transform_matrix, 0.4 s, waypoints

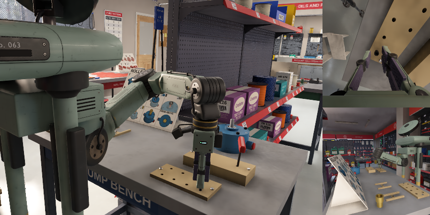R 411 -276 48, 0 0 -100, 90 44 0, 28. Base. Camera -161 -561 399, 78 58 -24, 61 -79 3
matrix: -0.444 0.896 0.003 0.411 0.896 0.444 -0.003 -0.276 -0.004 0.002 -1.000 0.048; gripper: 0.028
base: 0.000 0.000 0.000

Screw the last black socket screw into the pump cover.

matrix: -0.442 0.897 0.005 0.411 0.897 0.442 -0.002 -0.276 -0.003 0.003 -1.000 0.040; gripper: 0.025
base: -0.001 0.000 0.000
